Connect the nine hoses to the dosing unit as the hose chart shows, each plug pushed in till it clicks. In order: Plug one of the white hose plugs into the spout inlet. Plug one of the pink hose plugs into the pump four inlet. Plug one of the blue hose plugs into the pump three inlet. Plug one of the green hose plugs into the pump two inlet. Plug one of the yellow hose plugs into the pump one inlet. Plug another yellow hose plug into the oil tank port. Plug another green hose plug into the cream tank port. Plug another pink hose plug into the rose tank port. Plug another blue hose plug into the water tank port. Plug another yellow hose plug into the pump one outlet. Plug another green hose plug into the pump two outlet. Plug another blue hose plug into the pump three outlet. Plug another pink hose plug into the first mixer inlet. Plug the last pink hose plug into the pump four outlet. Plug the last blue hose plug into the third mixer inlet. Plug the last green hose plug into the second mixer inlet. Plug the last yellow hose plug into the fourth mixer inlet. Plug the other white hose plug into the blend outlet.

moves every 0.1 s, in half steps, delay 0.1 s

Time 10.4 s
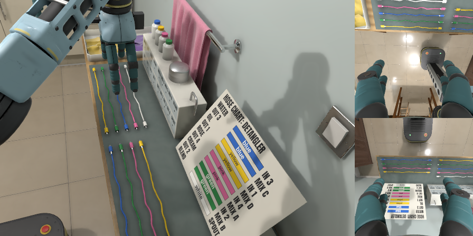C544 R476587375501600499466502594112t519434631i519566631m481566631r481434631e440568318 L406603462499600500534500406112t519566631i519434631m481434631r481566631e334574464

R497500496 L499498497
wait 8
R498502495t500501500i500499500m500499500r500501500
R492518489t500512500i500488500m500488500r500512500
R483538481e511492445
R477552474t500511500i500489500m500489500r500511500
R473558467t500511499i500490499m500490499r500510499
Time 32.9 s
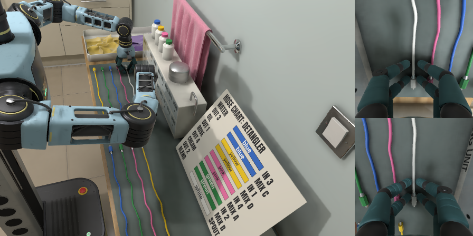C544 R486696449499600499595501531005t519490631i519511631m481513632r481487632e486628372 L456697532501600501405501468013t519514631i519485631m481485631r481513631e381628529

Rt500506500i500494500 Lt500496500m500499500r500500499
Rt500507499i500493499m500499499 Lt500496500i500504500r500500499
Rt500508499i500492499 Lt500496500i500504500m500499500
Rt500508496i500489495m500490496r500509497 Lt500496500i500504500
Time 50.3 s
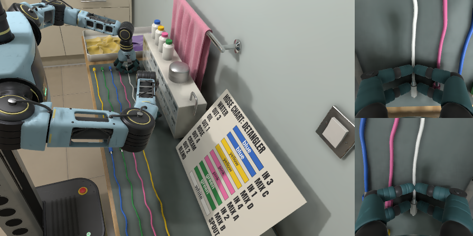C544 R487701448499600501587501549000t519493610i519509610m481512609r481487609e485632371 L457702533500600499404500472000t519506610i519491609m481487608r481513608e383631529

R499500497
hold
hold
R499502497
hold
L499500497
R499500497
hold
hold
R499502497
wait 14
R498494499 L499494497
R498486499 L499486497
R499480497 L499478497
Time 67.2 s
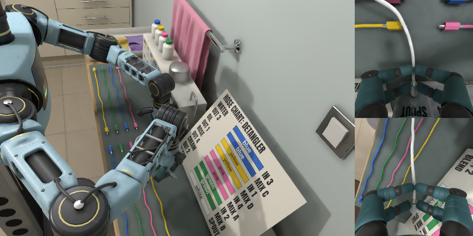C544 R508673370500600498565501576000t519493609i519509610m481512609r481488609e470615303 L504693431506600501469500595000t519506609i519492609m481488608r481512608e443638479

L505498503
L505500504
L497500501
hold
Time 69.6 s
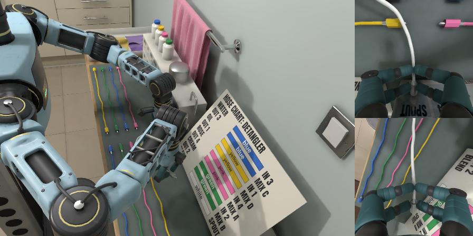C544 R508673370500600498565501576000t519493609i519509610m481512609r481488609e470615303 L505693431506600502469500595000t519506609i519492609m481488608r481512608e443638479

L503500504
hold
L501498503
hold
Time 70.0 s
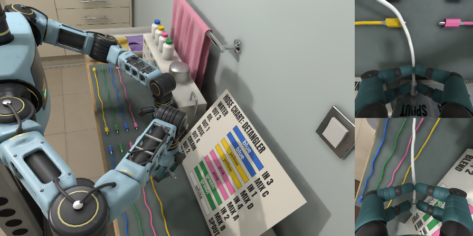C544 R508673370500600499565501576000t519493609i519509610m481512609r481488609e470615303 L505693431506600502469500595000t519506609i519492609m481488608r481512608e443638479

L499498502
L497496501
hold
L496496498
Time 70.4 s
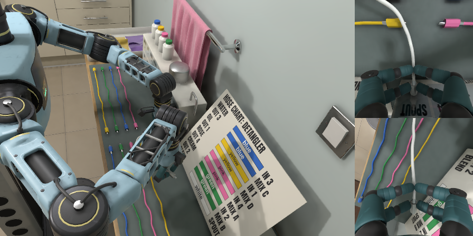C544 R508673370500600498565501576000t519493609i519509610m481512609r481488609e470615303 L505693431506600502469500595000t519506609i519492609m481488609r481512608e443638479

L497498496
L499498497
L502500501
hold
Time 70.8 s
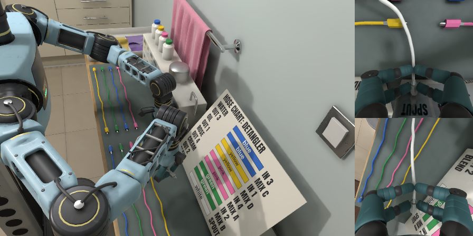C544 R508673370500600498565501576000t519493609i519509610m481512609r481488609e470615303 L505693431506600502468500595000t519506609i519492609m481488608r481512608e443637479

L503498504
L504498502
L502500501
L500502500
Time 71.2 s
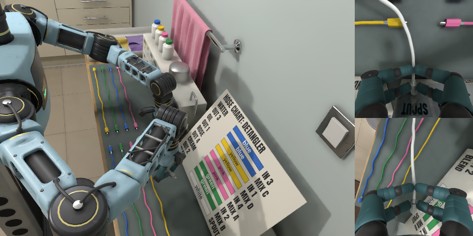C544 R508673370500600499565501576000t519493609i519509610m481512609r481488609e470615303 L505692431506600502468500595000t519506609i519492609m481488608r481512608e444637478

L497502501
L498500504
hold
L501498503
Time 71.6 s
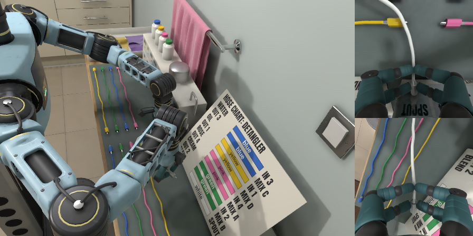C544 R508673370500600498565501576000t519493609i519509610m481512609r481488609e470615303 L505693431506600502468500595000t519506609i519492609m481488608r481512608e444638478

L503498504
hold
L499502502
hold
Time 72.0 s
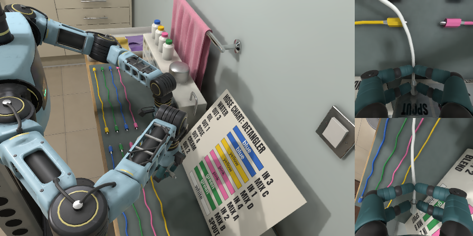C544 R508673370500600499565501576000t519493609i519509610m481512609r481488609e470615303 L505693431506600502469500595000t519506609i519492609m481488608r481512608e444637478

hold
L501500503
L503498504
hold
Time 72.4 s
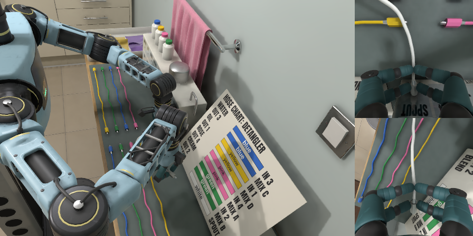C544 R508673370500600498565501576000t519493609i519509610m481512609r481488609e470615303 L505693431506600502468500595000t519506609i519492609m481488608r481512608e444638478

L503500504
L500504504
L498502504
L500500504
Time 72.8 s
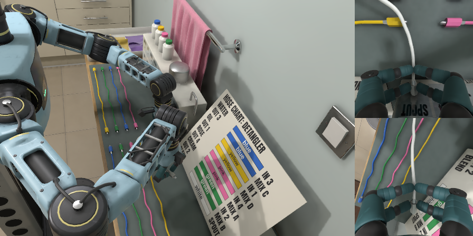C544 R508673370500600499565501576000t519493609i519509610m481512609r481488609e470615303 L506693431506600502469500595000t519506609i519492609m481488608r481512608e444638478

hold
hold
L503500504
L502500505
L497500505
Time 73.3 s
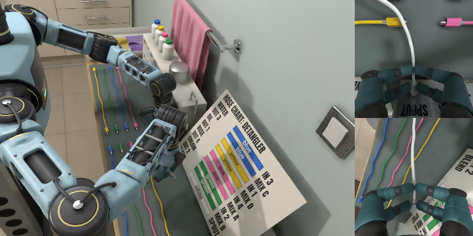C544 R508673370500600499565501576000t519493609i519509610m481512609r481488609e470615303 L506693431506600502469500595000t519506609i519492609m481488608r481512608e443638478

hold
L500500504
L503498504
hold
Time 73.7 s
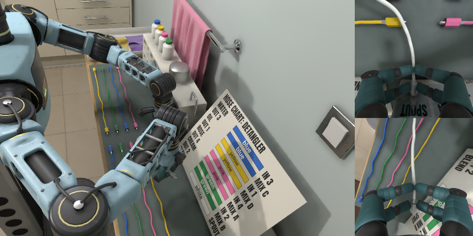C544 R508673370500600499565501576000t519493609i519509610m481512609r481488609e470615303 L505693431506600502469500595000t519506609i519492609m481488608r481512608e443638479

hold
L501500507
L500498504
hold
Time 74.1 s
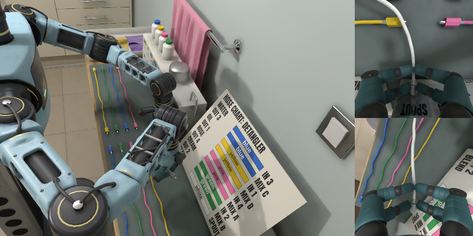C544 R508673370500600499565501576000t519493609i519509610m481512609r481488609e470615303 L506693431506600502469500595000t519506609i519492609m481488608r481512608e443638479

hold
hold
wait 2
L498498504
hold
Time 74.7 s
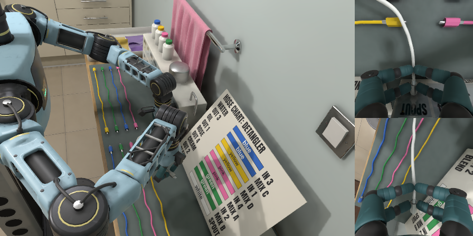C544 R508673370500600499565501576000t519493609i519509610m481512609r481488609e470615303 L505693431506600502469500595000t519506609i519492609m481488608r481512608e443638479

hold
L501498503
hold
L503498504
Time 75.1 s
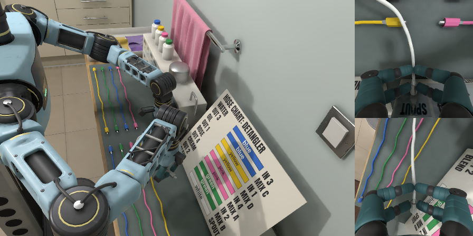C544 R508673370500600499565501576000t519493609i519509610m481512609r481488609e470615303 L505693431506600502469500595000t519506609i519492609m481488608r481512608e443638479

L502498505
L501498503
L499498502
hold
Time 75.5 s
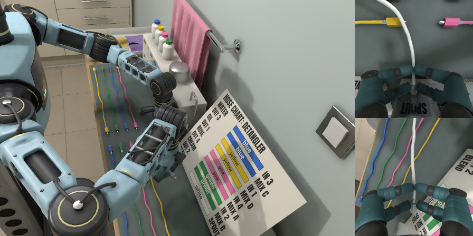C544 R508673370500600499565501576000t519493609i519509610m481512609r481488609e470615303 L506692431506600502469500595000t519506609i519492609m481488608r481512608e444637479

L501500503
L503500504
hold
L503498504
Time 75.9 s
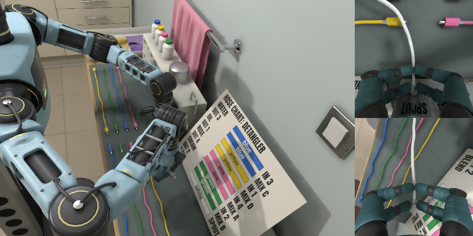C544 R508673370500600499565501576000t519493609i519509610m481512609r481488609e470615303 L506692431506600502469500595000t519506609i519492609m481488608r481512608e444637479

L500500500
hold
L502500501
hold
